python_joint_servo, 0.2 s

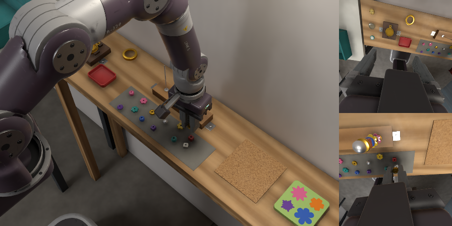R joints 5 59 16 90 -2 15 -11, 464 -229 82, 0 -1 -100, 13 -99 1, 16. L joints 0 37 10 96 0 37 0, 490 187 258, 0 0 -100, 0 -100 0, 94. Torso joints 905. Base. Camera -2 -655 976, 41 44 -80, 69 -72 -5
right.servo_j([0.095, 1.029, 0.272, 1.576, -0.032, 0.260, -0.194])
right.gripper.move(0.016)
left.servo_j([-0.004, 0.651, 0.172, 1.667, -0.003, 0.651, 0.006])
left.gripper.move(0.094)
torso.move(0.905)
base.move(0.000, 0.000, 0.000)

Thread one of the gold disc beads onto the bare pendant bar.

right.servo_j([0.001, 0.976, 0.237, 1.571, -0.010, 0.359, -0.121])
right.gripper.move(0.000)
